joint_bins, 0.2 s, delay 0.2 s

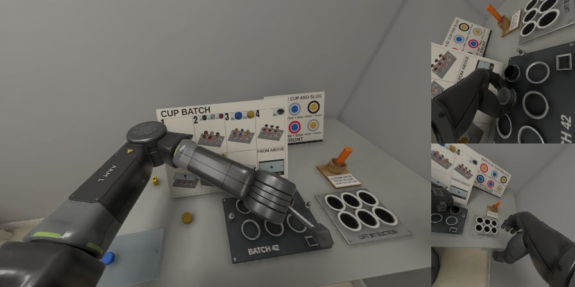R joints 142 77 -70 129 -72 109 -125, 299 -303 303, 0 0 -100, 100 0 0, 60, tips 15 10 124, 21 85 126, 4 85 125, -12 85 122, -27 83 111. L joints 96 14 -90 121 49 -94 76, 410 -40 37, 9 17 -98, -90 44 0, 35, tips 15 -19 125, 24 -69 126, 6 -68 125, -10 -43 56, -22 -42 51. Torso joints 191. Base. Camera 154 24 463, 72 25 -65, 29 -96 -5

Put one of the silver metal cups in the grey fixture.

128 128 128 128 128 128 128 160 128 128 128 128 128 128 128 128 128 128 128 128 128 128 128 131 128 133 128 134 125 126 129 128 133 128 128 122 128 128 121 128 128 129 130 128 129 130 128 128 128 128
